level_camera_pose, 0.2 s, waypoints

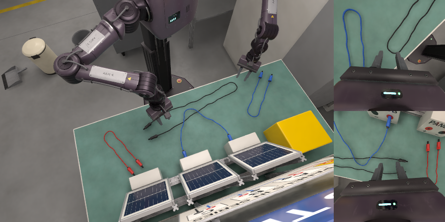R -64 888 320, 15 97 -21, -78 -1 -62, 36. L 381 1002 616, -19 94 -30, -85 0 52, 36. Base. Camera 1092, -5 92 38, 100 6 0
R484722330515597479422499438036 L595750404481594470415500552036 B500500500

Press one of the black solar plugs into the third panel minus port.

R483722329515597479422499438036 L594750404482594470415500552036 B498472467
